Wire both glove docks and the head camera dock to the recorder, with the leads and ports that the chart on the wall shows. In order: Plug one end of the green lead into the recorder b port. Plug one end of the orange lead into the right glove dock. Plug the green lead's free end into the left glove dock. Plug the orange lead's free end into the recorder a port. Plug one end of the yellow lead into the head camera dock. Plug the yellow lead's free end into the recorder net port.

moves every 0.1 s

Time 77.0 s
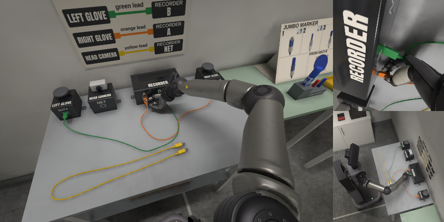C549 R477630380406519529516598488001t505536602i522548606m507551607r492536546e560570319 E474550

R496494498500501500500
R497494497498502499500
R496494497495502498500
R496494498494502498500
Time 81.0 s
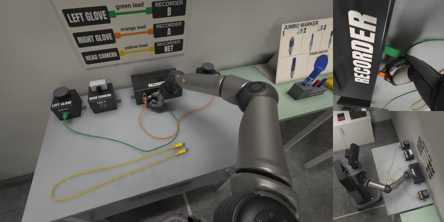C549 R476629380408527528520594473002t504536602i520550606m507552607r492536546e556569320 E474550

hold
hold
hold
hold
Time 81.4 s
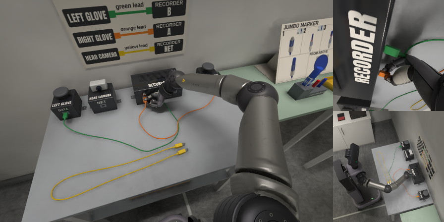C549 R476629380408527528520594473002t504536602i520550606m507552607r492536546e556569320 E474550

hold
hold
hold
hold
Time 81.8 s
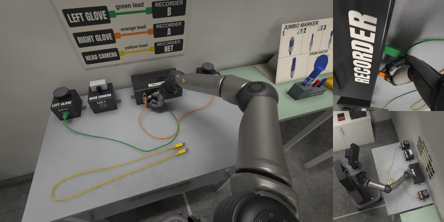C549 R476629380408527528520594473002t504536602i520550606m507552607r492536546e556569320 E474550

hold
hold
hold
hold
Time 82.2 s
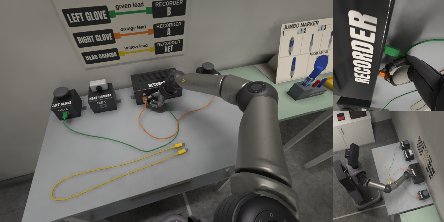C549 R476629380408527528520594473002t504536602i520550606m507552607r492536546e556569320 E474550

hold
hold
hold
hold
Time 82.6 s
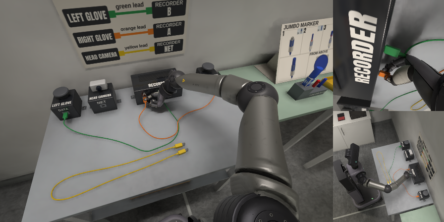C549 R476629380408527528520594473002t504536602i520550606m507552607r492536546e556569320 E474550

hold
hold
hold
hold
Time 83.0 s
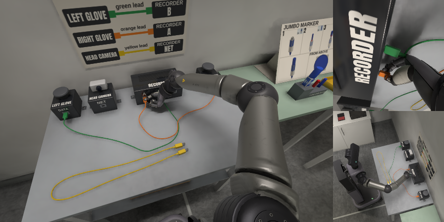C549 R476629380408527528520594473002t504536602i520550606m507552607r492536546e556569320 E474550

hold
hold
hold
hold
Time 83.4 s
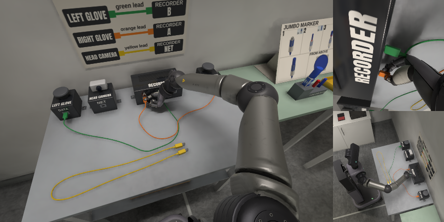C549 R476629380408527528520594473002t504536602i520550606m507552607r492536546e556569320 E474550

hold
hold
hold
hold
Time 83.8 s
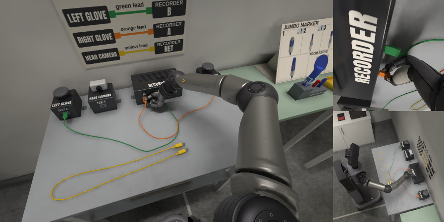C549 R476629380408527528520594473002t504536602i520550606m507552607r492536546e556569320 E474550

hold
hold
R497495503
R498495500502500500500
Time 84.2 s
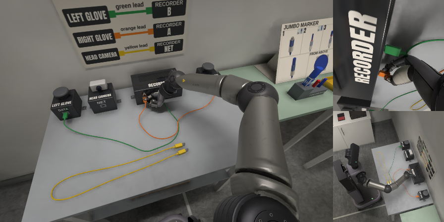C549 R476629380408527528519594473002t504536602i520550606m507552607r492536546e556569320 E474550

R499496498502497500500
R500496497502495500500
R500496498502493500500
R501496499502492500500
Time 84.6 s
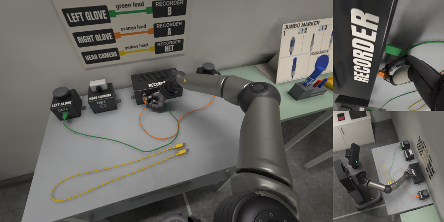C550 R477629379407526525520595475002t506536603i520550606m507552607r492536546e558569319 E474550

R501496500502492500500
R501496501501493500500
R500496503500495500500
R499496504499497499500
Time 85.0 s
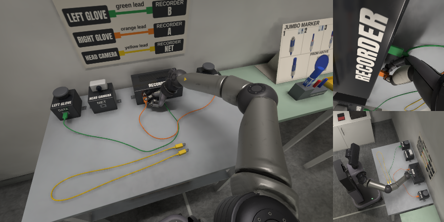C550 R477629379405526519521595477002t506535603i520550606m507551607r492536546e557570319 E474550

R498496506498498499500
R498496507498499499500
R498496509498499499500t507519491
R498496509
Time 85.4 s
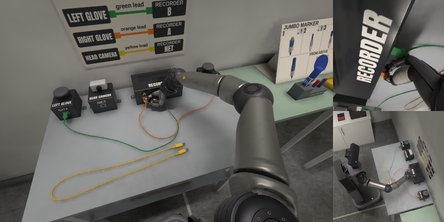C549 R477629380405527518522594474002t505536603i520550606m507552607r492536546e555571321 E474550

R498496509499499499500
R498495509t510518492
hold
R497496509
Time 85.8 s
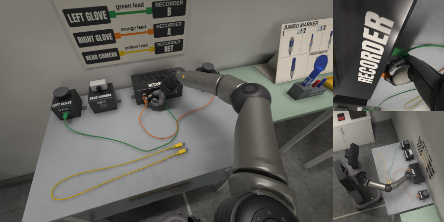C549 R477629381406528518523593472002t505536602i520550606m507552607r492536546e554571322 E474550

hold
hold
hold
R498496509503499500500
R498496508504500500500
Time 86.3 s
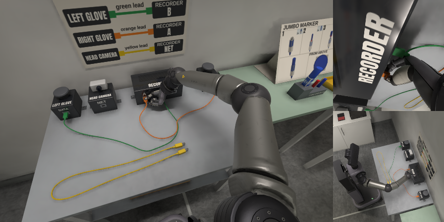C549 R476629381406528518522593473002t505536602i520550606m507552607r492536546e553571322 E474550

R498497508505500501500
R497497508505500501500
R497497507505500501500
R497497507505501501500
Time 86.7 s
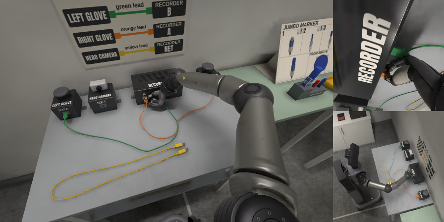C549 R477629381406527521521595476002t505536602i520550606m507552607r492536546e555571321 E474550

R497497507505501501500
hold
hold
hold
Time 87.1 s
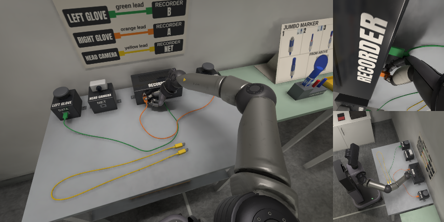C549 R477629381406526522521595478002t505536602i520550606m507552607r492536546e556570321 E474550

hold
R499497503
R500498498
R501498495
R501499493
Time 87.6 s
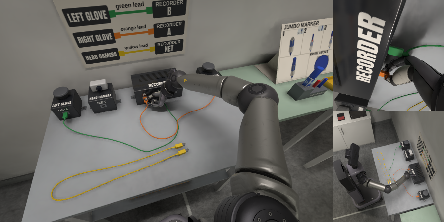C550 R477629380406525523520596479002t506536603i520550606m507552607r492536546e558570319 E474550

R501499493
R501499494501499500500
Rt507520491
hold
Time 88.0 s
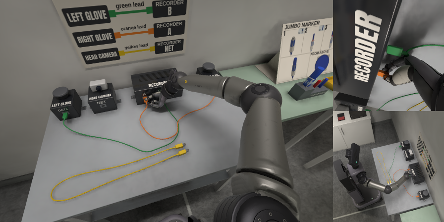C550 R477629379406524523520596480003t508535603i520550606m508551607r492536546e559570318 E474550

hold
R501498497t505515494i498489496m497488495
R501497497t502505498i499496499m499496499
R503496497t500499500i500501500m500501500
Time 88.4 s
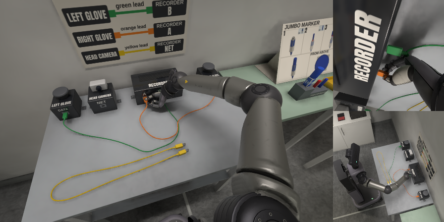C550 R477629378406524523520596480004t508534603i520550607m507552607r492536546e559570318 E474550

R507496496t500498500i500502500m501502500
R514494495t500497500i500503500m501503499
R520492493t500496500i499503499m500503499
R523481489499501499500t502487501i499509499m499509498r500499504
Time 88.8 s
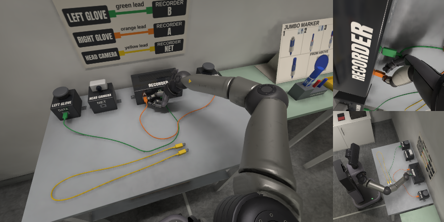C550 R481627378406524523520596480011t508531603i520554606m508556607r492536547e562569317 E474550

R523471483497503499500t503488501i500508499m498507498r500498506
R521466475490510496500t504490501i500505500m498504499r500498507
R519468467483516492500m498500499
R516477460478520487500m499498500r500500503
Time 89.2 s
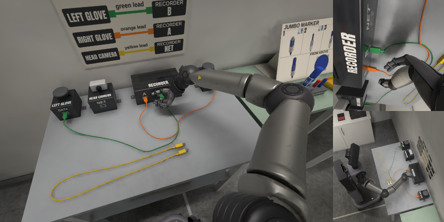C550 R488618371410531529521592468029t512520604i520561606m506561605r492534554e570564313 E474550

R513485457476521482500t501499500i500499499r500500502e506472490
R511493456475520477500e496473496
R510498456476517473500
R510501458477515469500
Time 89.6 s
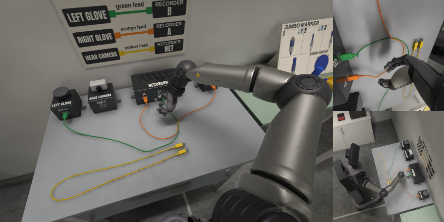C550 R492617358426558535531575441028t512519604i520559605m505560605r492534555e571557310 E474550

R509501459478512467500
R508501461479510465500
R508501461481509464500
R508501462483509463500
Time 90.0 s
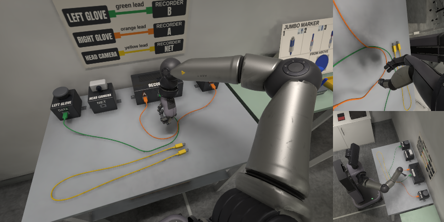C550 R495618346456586526545546424028t512519604i520560605m505560605r492534555e562549313 E474550

R509502461485509462500
R509502461488511462500
R510503460490512462500
R510505460493515463500
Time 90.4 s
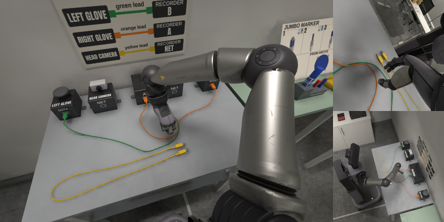C550 R500620334495599516548517414028t512519604i520560605m505560605r492534555e549543315 E474550

R511507461496516464500
R510508465499517468500
R508509471501516474500
R505509478503513481500
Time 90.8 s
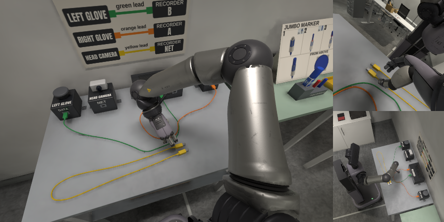C550 R504622324529595512536501407028t512519604i520560605m505560605r492534555e538542316 E474550

R503509485503510486500
R501508492
R500506495501504496500
hold
